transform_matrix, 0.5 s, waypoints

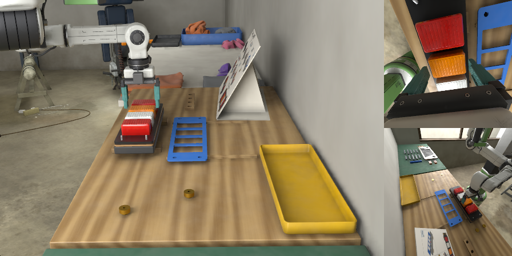R 479 412 100, 1 0 -100, 98 18 1, 93. Base. Camera 937 -939 533, -20 92 -35, 98 20 -3
matrix: -0.185 0.983 0.005 0.479 0.983 0.185 0.002 0.412 0.001 0.006 -1.000 0.100; gripper: 0.093
base: 0.000 0.000 0.000

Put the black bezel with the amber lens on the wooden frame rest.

matrix: -0.185 0.983 0.005 0.480 0.983 0.185 0.003 0.413 0.002 0.006 -1.000 0.066
